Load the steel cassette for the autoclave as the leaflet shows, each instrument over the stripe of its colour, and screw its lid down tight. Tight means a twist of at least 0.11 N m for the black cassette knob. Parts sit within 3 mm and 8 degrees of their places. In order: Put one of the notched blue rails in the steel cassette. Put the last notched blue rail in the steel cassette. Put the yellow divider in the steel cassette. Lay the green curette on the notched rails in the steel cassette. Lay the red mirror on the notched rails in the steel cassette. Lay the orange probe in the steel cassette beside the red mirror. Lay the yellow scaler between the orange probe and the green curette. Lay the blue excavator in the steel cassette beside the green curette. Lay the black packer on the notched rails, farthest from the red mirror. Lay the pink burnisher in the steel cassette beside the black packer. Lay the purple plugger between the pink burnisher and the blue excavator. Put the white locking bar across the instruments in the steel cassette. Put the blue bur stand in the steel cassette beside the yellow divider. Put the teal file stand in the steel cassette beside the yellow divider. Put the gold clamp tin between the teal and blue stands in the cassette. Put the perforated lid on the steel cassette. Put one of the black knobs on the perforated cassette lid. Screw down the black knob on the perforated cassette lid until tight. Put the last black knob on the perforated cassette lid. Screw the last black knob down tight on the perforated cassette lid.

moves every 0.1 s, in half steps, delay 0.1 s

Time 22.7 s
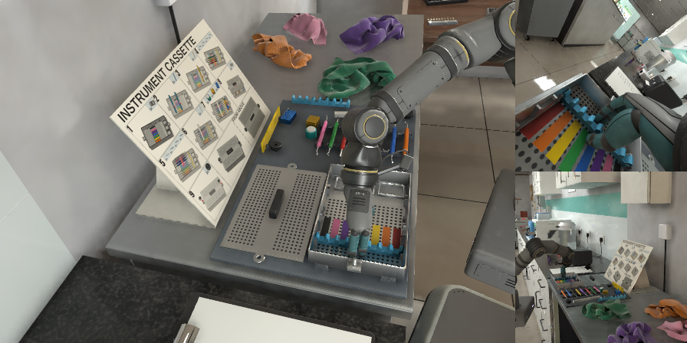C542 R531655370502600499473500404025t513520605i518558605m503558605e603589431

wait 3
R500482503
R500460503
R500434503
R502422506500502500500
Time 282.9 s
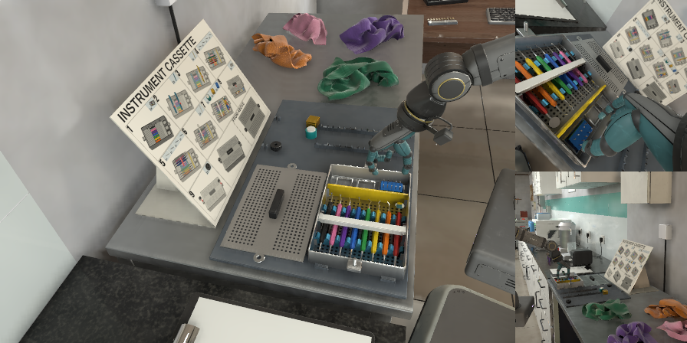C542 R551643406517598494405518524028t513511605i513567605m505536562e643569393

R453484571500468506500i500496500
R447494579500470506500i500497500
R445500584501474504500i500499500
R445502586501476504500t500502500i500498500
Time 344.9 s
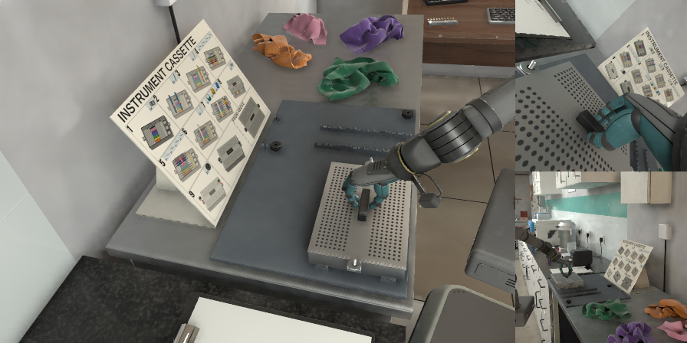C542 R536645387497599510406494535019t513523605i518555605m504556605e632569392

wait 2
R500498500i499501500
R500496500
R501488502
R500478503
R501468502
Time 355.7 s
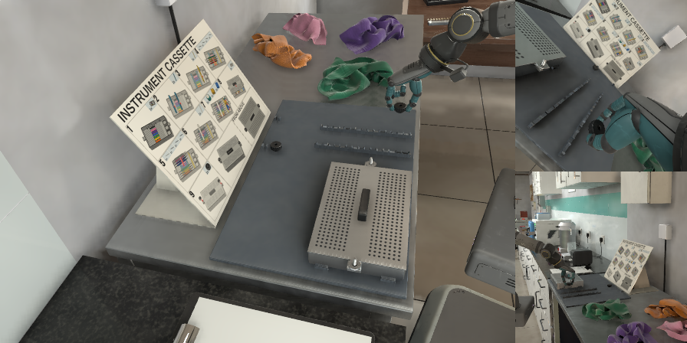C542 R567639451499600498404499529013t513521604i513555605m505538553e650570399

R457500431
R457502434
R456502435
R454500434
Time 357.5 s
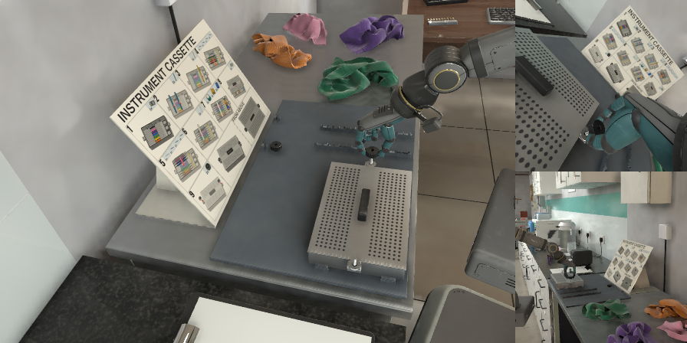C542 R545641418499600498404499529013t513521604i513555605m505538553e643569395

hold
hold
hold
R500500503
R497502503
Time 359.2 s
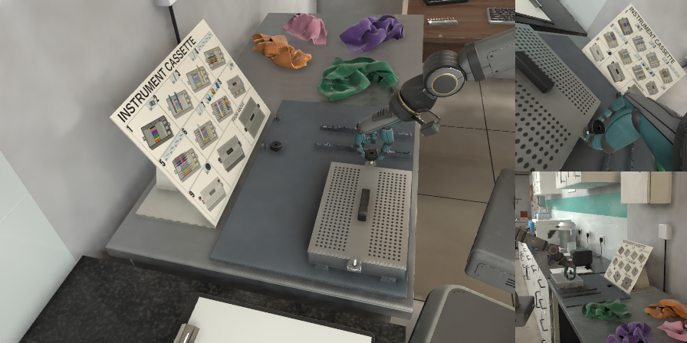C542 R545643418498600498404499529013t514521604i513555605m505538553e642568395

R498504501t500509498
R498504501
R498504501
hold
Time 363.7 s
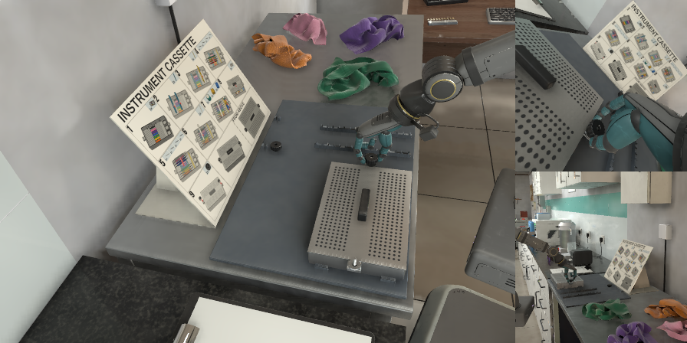C542 R545646419498600498404499529012t507521605i518553605m505538558e640568396

hold
Rt504499499i498502499
Rt502496500i499505500
Rt500496500i500505500
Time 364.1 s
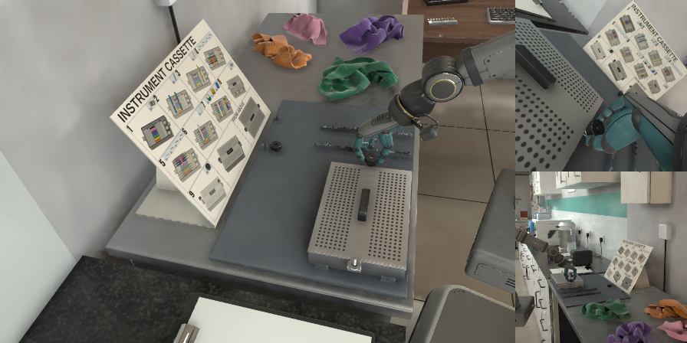C542 R545646419499600498404499529015t512519604i513555605m505538558e640568396

Rt494498500i505502500
Rt488502500i511498500
Rt486506500i514494500
Rt490508500i510493500
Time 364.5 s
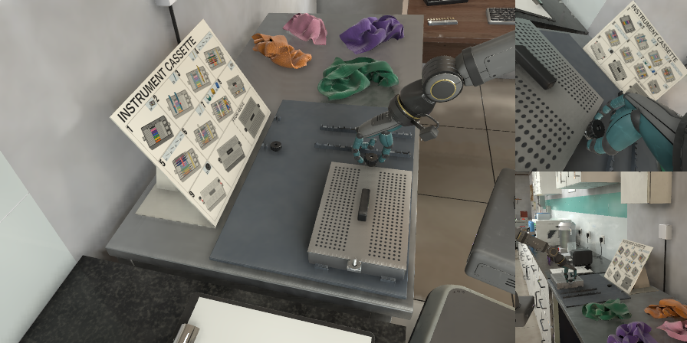C542 R545646419499600498404499529018t505517605i521558605m505538558e641568396

Rt497509499i503492499
Rt504511499i496490498
Rt508511499i493489497
Rt510507500
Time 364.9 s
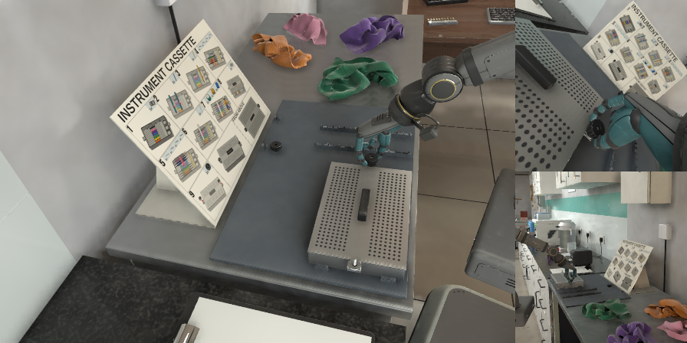C542 R545646419499600498404499529005t499526604i526549604m505538558e641568396

Ri495493498
Rt510507499i495493497
Rt510507499i494493497
Rt511508498
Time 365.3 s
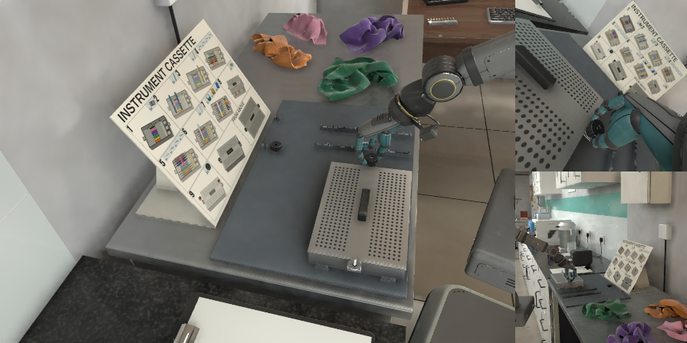C542 R545646419498600498404499529008t502524605i523550605m505538558e641568396

Rt511508497i494492496
Rt511510497i494492496
Rt511511497
Ri496490497
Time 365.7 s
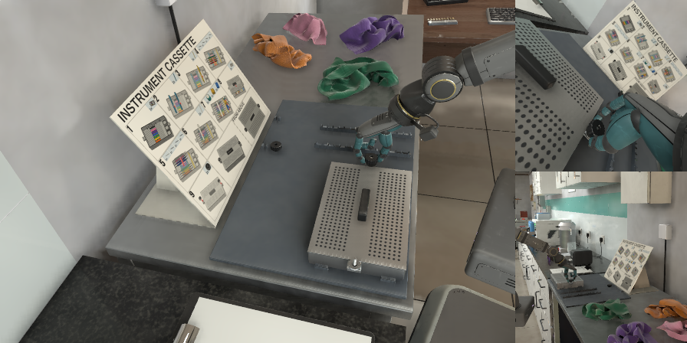C542 R545646419499600498404499529013t508520605i516554605m505538558e640568396

Rt504500500i497501500
Rt502497499i498504500
Rt501496500i500504500
Rt497498500i504503500
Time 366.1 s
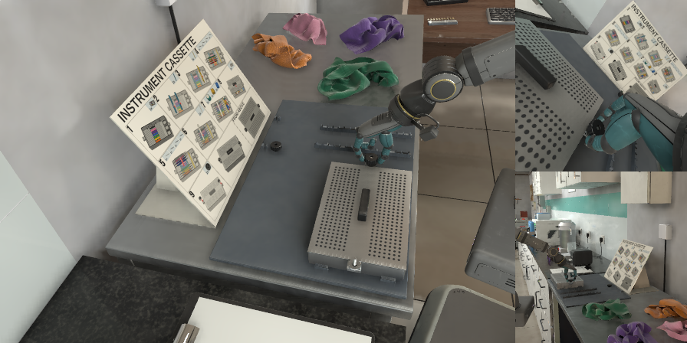C542 R545646419499600498404499529017t513518604i512557605m505538558e641568396

Rt491500500i510500500
Rt486505500i513496500
Rt487507500i512494500
Rt494508500i506492500
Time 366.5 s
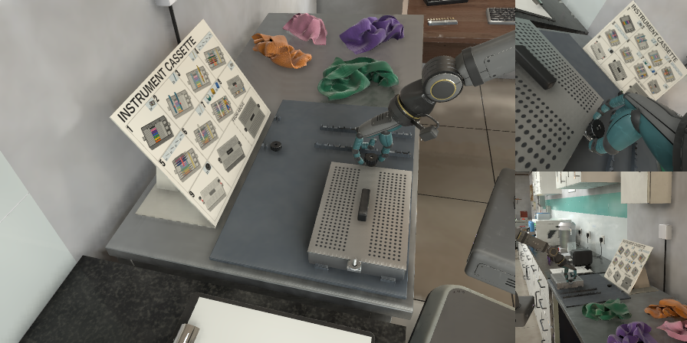C542 R545646419499600498404499529016t502518605i524556605m505538558e641568396

Rt502510499i499490498
Rt508512499i494488497
Rt510508499i494491497
hold
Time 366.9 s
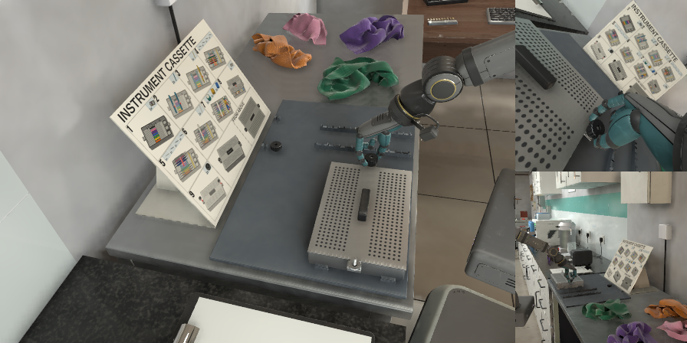C542 R545646419499600498404499529005t500526604i526549605m505538558e640568396

Rt509507499i494493497
Rt510507499i494493497
Rt511507499i494493497
Rt511508498i493493497
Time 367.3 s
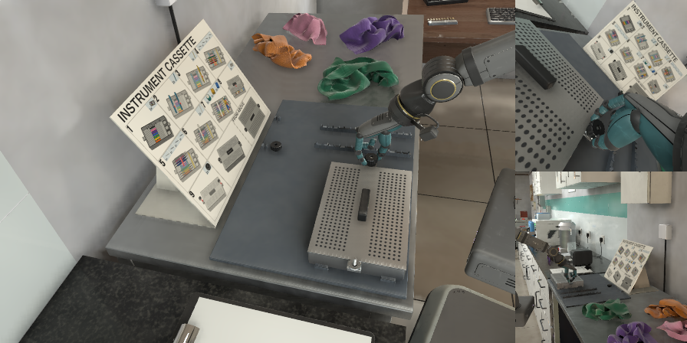C542 R545646419498600498404499529009t502523605i523551605m505538558e640568396

Rt512509497
Ri494491496
Rt509512497
Rt504501500i496500500
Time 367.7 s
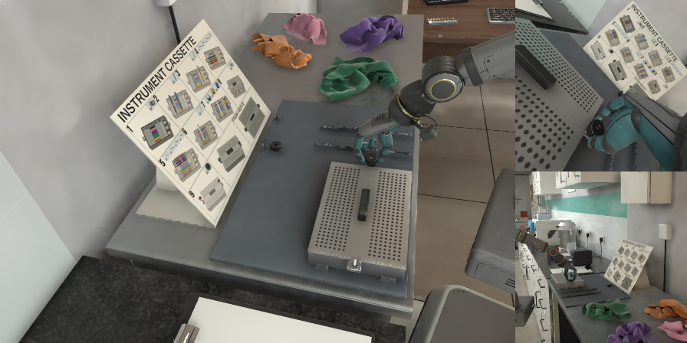C542 R545646419498600498404499529014t510520605i515554605m505538558e640568396

Rt503499500i498502500
Rt502497500i499504500
Rt500497499i502503499
Rt494499500i507501500
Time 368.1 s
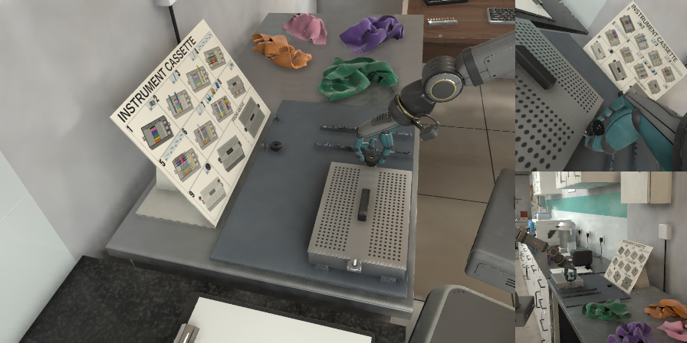C542 R545646419498600498404499529018t513517605i513557605m505538558e641568396

Rt488503500i512498500
Rt486507500i514494500
Rt490508500i508493500
Rt498509500i501491499
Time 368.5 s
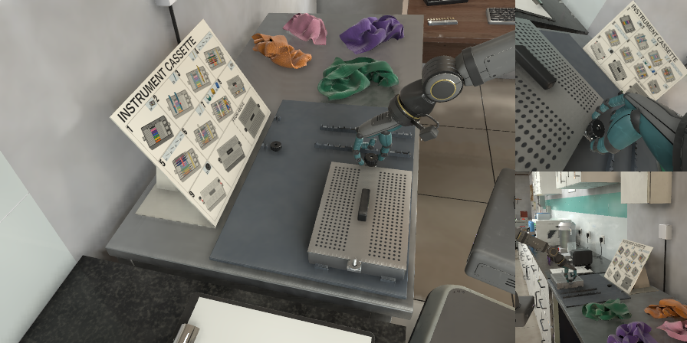C542 R545646419499600498404499529014t500520605i526555605m505538558e641568396

Rt506511499i495489498
Rt509512499i493489497
Rt510507499i495492497
Ri495493497
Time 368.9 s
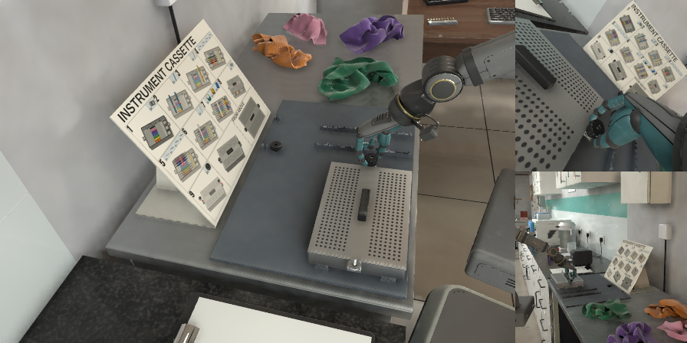C542 R545646419499600498404499529005t500526605i525549605m505538558e640568396

Rt510507499i494493497
Rt511507499
Rt511508498i493493496
Rt512509497i494492496
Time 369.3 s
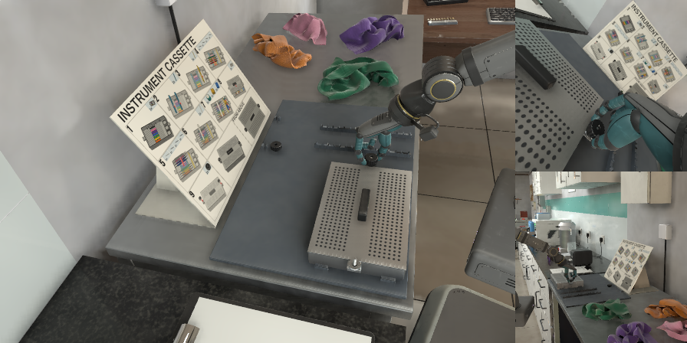C542 R545646419498600498404499529010t503523605i522552605m505538558e640568396

Rt511510497i494491496
Rt510511497
Ri498490497
Rt504500500i498501500
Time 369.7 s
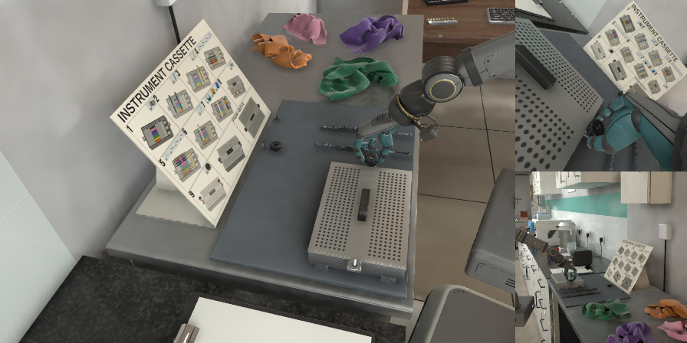C542 R545646419499600498404499529014t510519605i514554605m505538558e640568396

Rt503497500i499504500
Rt501497500i500504500
Rt496498500i504502500
Rt490501500i510499500
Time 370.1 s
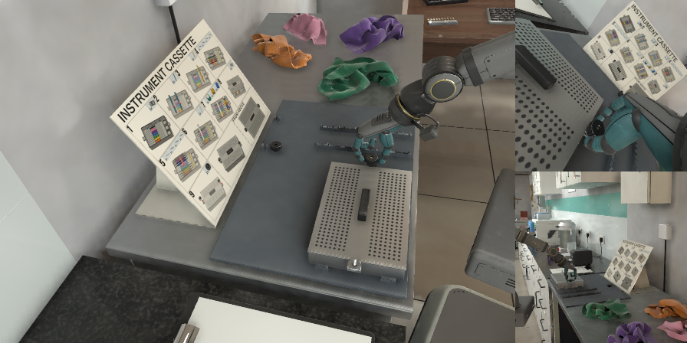C542 R545646418498600498404499529019t513517605i513558605m505538558e641568396

Rt486505500i514495500
Rt487507500i511494500
Rt495509499i504492499
Rt503511499i497490498
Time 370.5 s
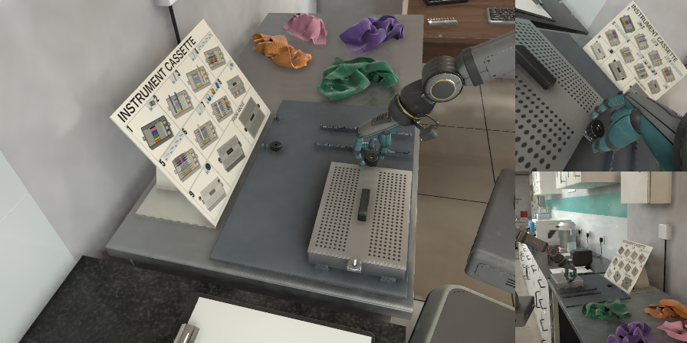C542 R545646419499600498404499529013t498521605i527554605m505538558e641568396

Rt509512499i494488497
Rt510508500i494491498
Rt510507500
Rt510507499i494493497
Rt511507498i494492496
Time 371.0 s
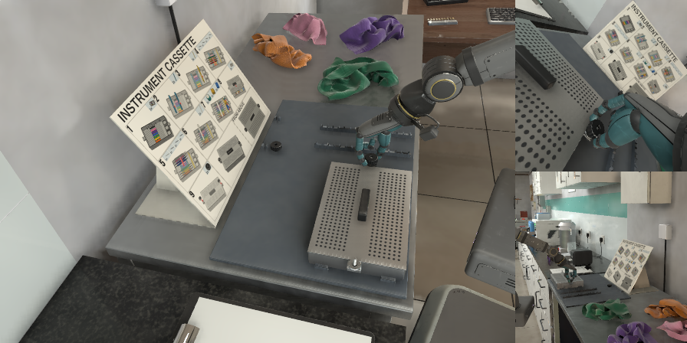C542 R545646419498600498404499529007t500525605i525550605m505538558e641568396

Rt511508498i493493496
Rt512509497
Rt512510497i494492496
Rt511511497i495490496
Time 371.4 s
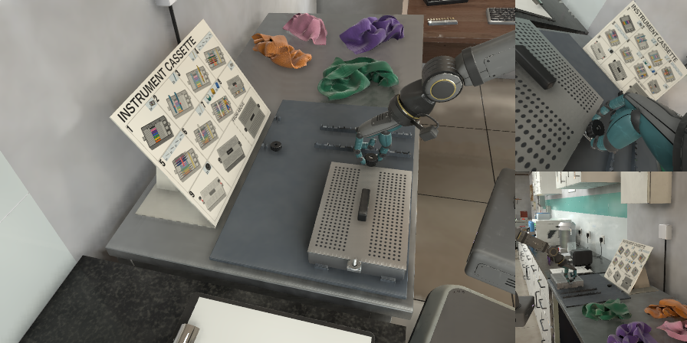C542 R545646419498600498404499529012t504521605i520553605m505538558e640568396

Ri496490497
Rt504500500i497500500
Rt502498500i499503500
Rt501496500i500504500
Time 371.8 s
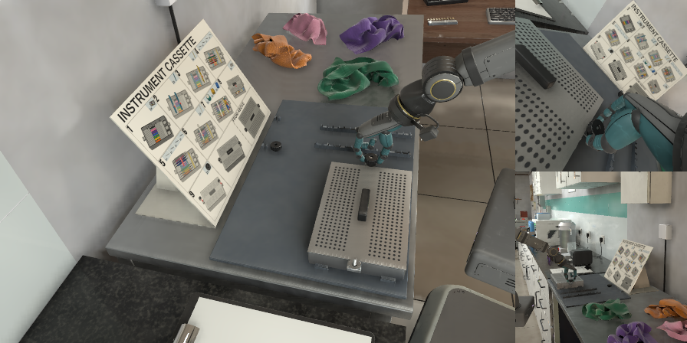C542 R545646419499600498404499529014t513520605i513555605m505538558e640568396

Rt498497500i503503500
Rt492500500i508501500
Rt487504500i513496500
Rt486507500i513494500
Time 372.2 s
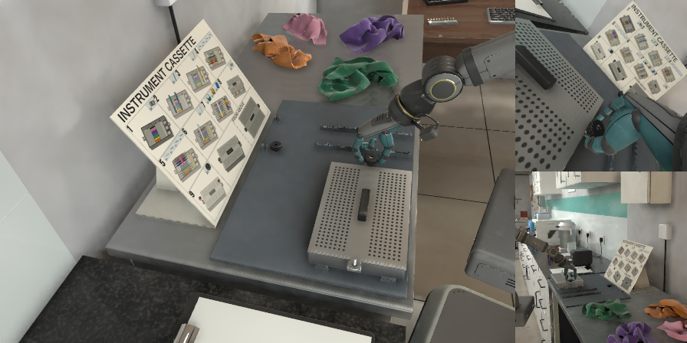C542 R545646418499600498404499529019t510516605i516559605m505538558e641568396

Rt492508500i507493500
Rt500509500i500491499
Rt507511499i494489497
Rt509511499i493489497
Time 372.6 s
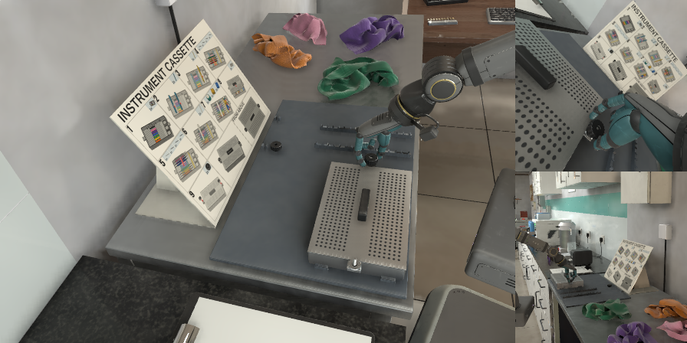C542 R545646419499600498404499529008t498524605i527551605m505538558e640568396

Rt510507499i495492497
Ri495493497
Rt510507499i494493497
R500500500t510507498
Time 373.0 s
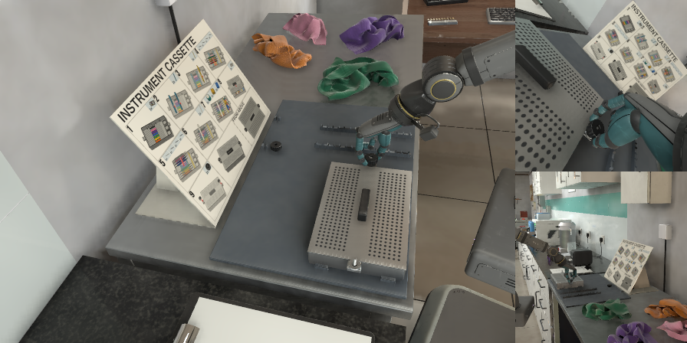C542 R545646419498600498404499529006t501525605i525549605m505538558e641568396

Rt511508498i494493497
Rt511509497i494492496
Rt510510497i494492496
Rt509511497
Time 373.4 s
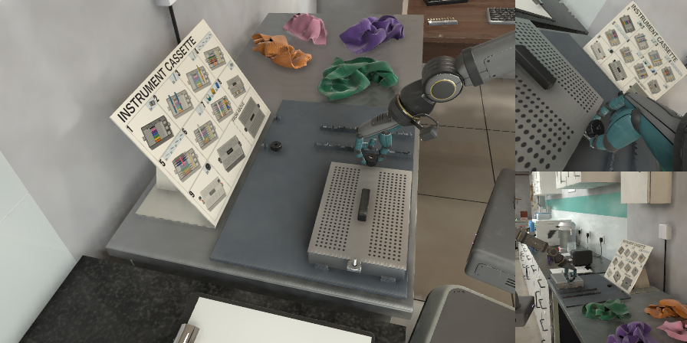C542 R545646419498600498404499529011t507522605i519553605m505538558e641568396

Ri498490497
Rt503498500i498502500
Rt502495500i499505500
Rt500495500i501505500
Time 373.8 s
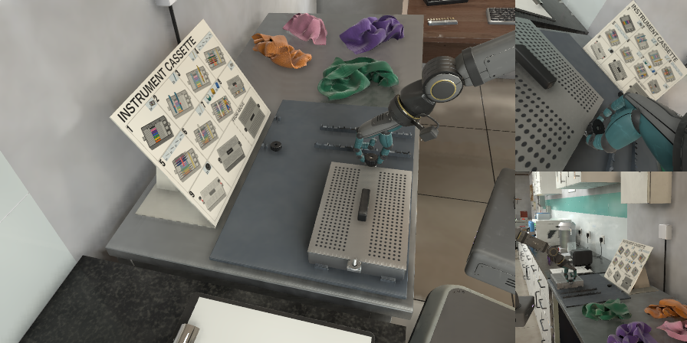C542 R545646419498600498404499529013t512520605i513555605m505538558e641568396

Rt495498500i506502500
Rt488502500i511498500
Rt485506500i513494500
Rt489508500i509493500
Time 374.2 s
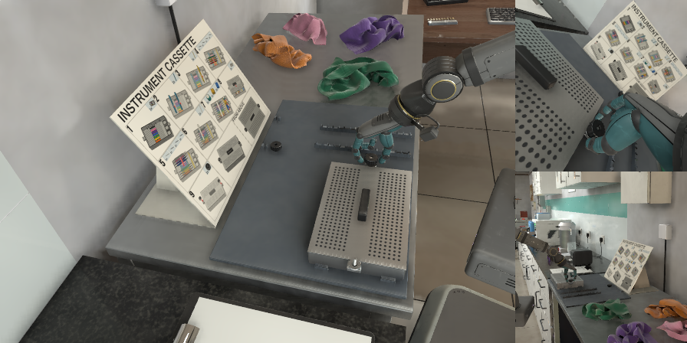C542 R545646418499600498404499529019t508517605i519558605m505538558e641568396

Rt497509499i503492499
Rt505511499i496490498
Rt509511499i494489497
Rt510507500
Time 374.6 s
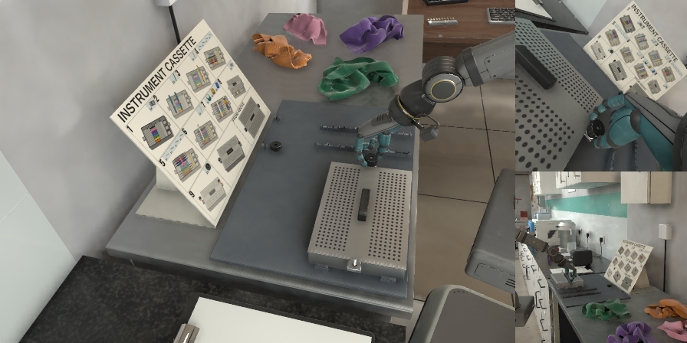C542 R545646418499600498404499529005t499526604i526549604m505538558e641568396

Ri495493498
Rt510506499i494493497
Rt510506498i493493497
Rt511507498i494493497
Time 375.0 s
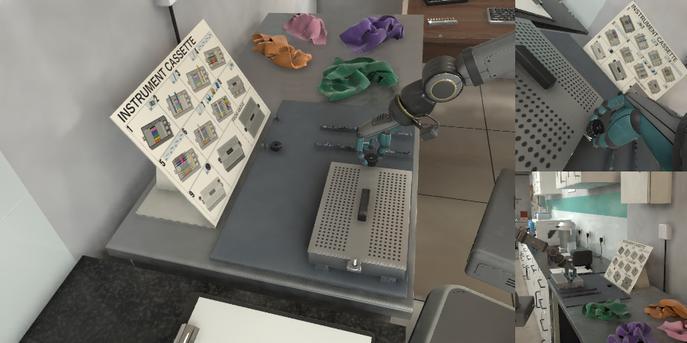C542 R545646419498600498404499529006t502525605i524550605m505538558e641568396

Rt511508498i494493497
Rt511509497i495492496
Rt510510497i495491496
Ri497490497
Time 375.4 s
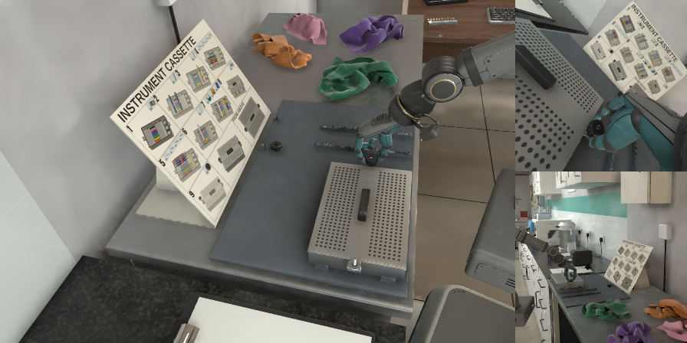C542 R545646419498600498404499529012t508521605i518553605m505538558e641568396

Rt503499500i497501500
Rt502497500i499504500
Rt501496500i500505500
Rt497497500i503503500
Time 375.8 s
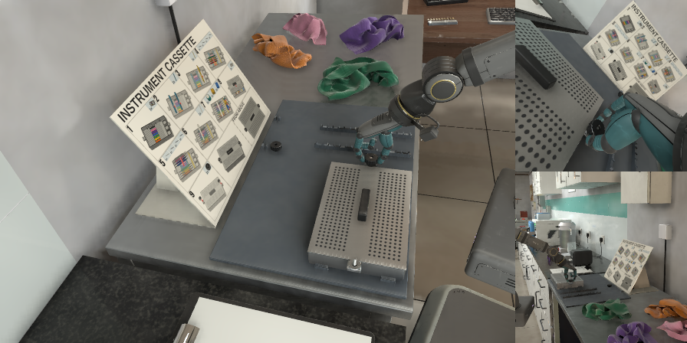C542 R545646418498600498404499529015t512519605i513556605m505538558e641568396

Rt491500500i509500500
Rt486504500i513496500
Rt487507500i512494500
Rt493508500i506493500
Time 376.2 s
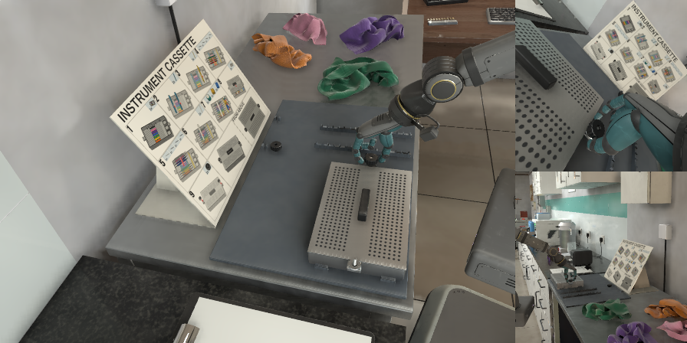C542 R545646418499600498404499529018t505518605i521557605m505538558e641568396

Rt502510499i499490498
Rt508512499i494488497
Rt510508499i494491497
hold
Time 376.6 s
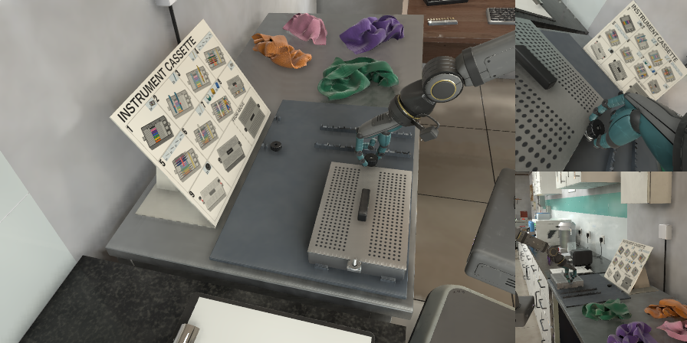C542 R545646418499600498404499529005t500526604i526549604m505538558e641568396

Rt509506499i494493497
Rt510507499i494493497
Rt511507499i494493497
Rt511508498i494493497
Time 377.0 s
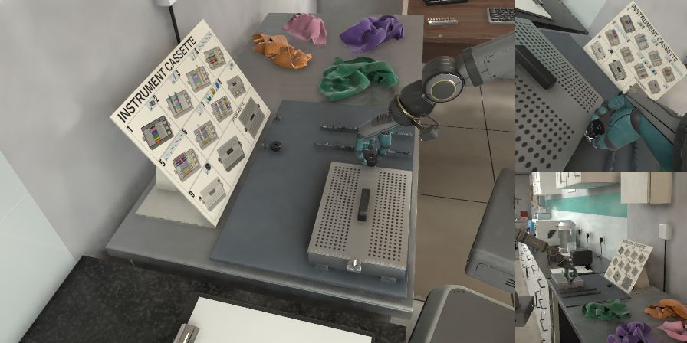C542 R545646418498600498404499529008t502524604i523550605m505538558e641568396

Rt511509497i494492496
Rt511510497i495491497
Ri496490497
Rt504500500i497501500
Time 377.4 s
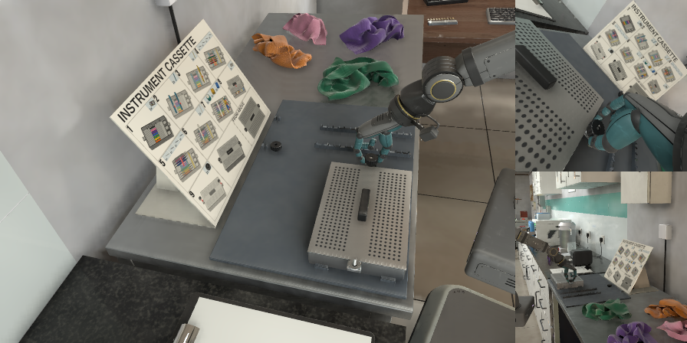C542 R545646419498600498404499529013t509521605i516554605m505538558e641568396

Rt502498500i498502500
Rt501496499i499504499
Rt499497499i502503499
Rt493499500i507501500
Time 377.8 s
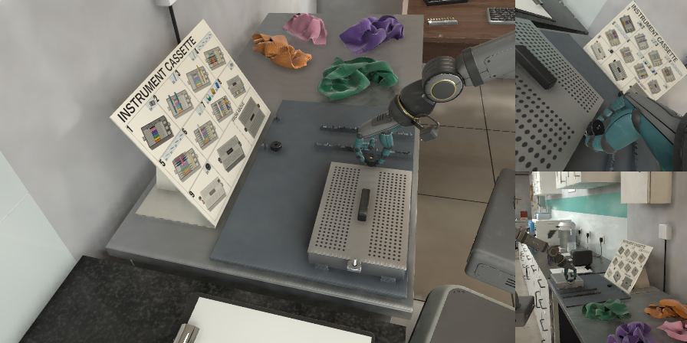C542 R545646418498600498404499529017t513518605i513557605m505538558e641568396

Rt487503500i512498500
Rt486506500i513494500
Rt491508500i509493500
Rt499509500i502492499
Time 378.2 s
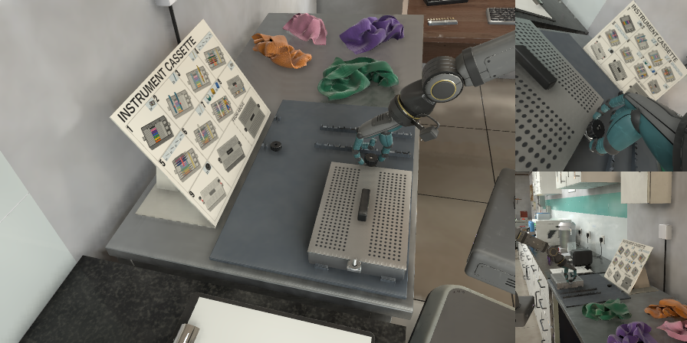C542 R545646418499600498404499529016t501519604i524556605m505538558e641568396

Rt506511500i495489498
Rt509511499i493489497
Rt509507500i494492498
Rt510507499
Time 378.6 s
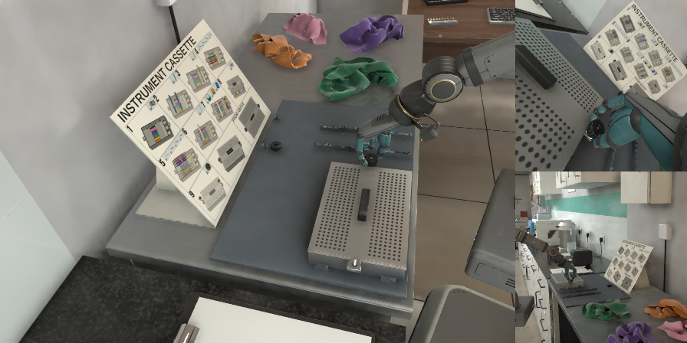C542 R545646418499600498404499529005t500526605i526549605m505538558e641568396

Ri495493497
Rt510507498i494493496
Rt511508498i494493496
Rt511508497i493492496
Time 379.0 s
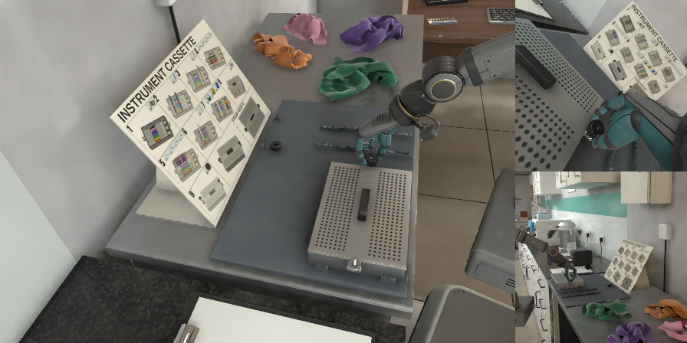C542 R545646418498600498404499529008t502524605i523551605m505538558e641568396

Rt511510497i494491497
Rt510511497i495491497
hold
Rt504499500i498501500
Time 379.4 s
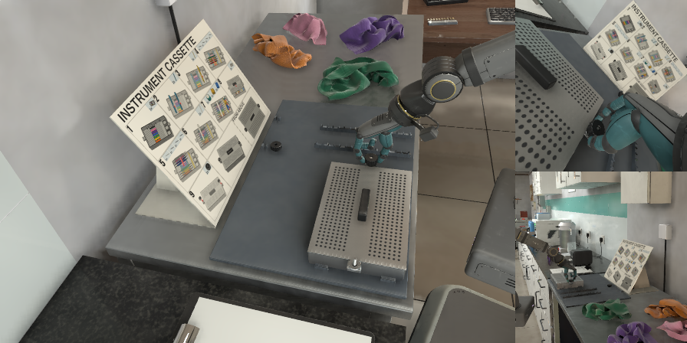C542 R545646418498600498404499529013t510520605i515554605m505538558e641568396

Rt502496500i499504500
Rt501496500i500504500
Rt495498500i504502500
Rt489501500i510499500
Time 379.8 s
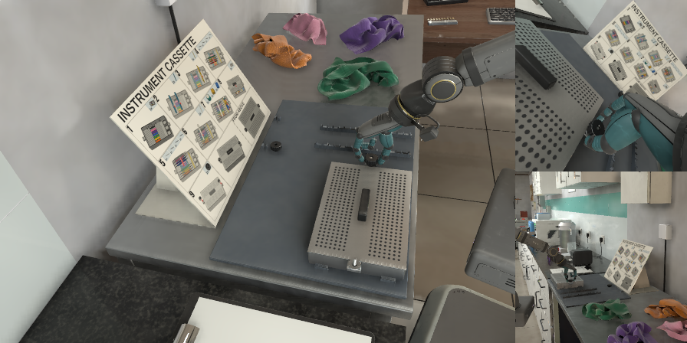C542 R545646418498600498404499529018t513517605i513558605m505538558e641568396

Rt486505500i514495500
Rt488507500i511494500
Rt495509499i504492499
Rt503511499i497490498
